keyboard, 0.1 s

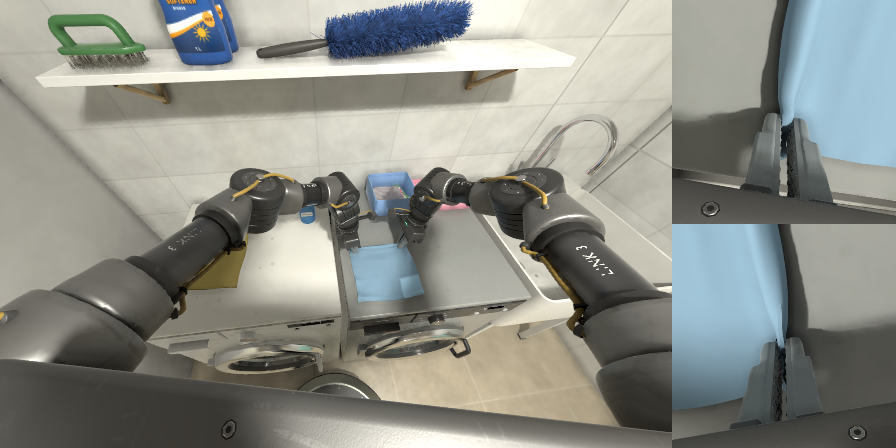R 237 680 475, -20 98 -7, -12 5 99, 6. L 68 680 454, 21 98 -2, 11 -5 -99, 7. Base. Head 5 50. Camera 1006, 0 77 64, 100 0 0

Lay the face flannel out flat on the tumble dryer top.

R> d1 r8 s5 i2 L> d1 r7 s5 i2
